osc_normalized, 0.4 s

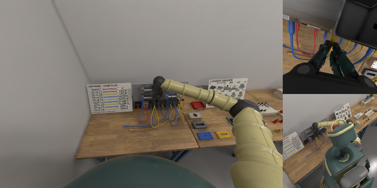R 710 -59 187, 10 2 -99, 17 -99 0, 12. Head 6 43. Camera 131 7 810, 73 7 -68, 10 -100 0

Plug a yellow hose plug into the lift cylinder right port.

[0.015, 0.000, 0.001, 0.000, 0.000, 0.000, 1.00, 0.000, 0.000]
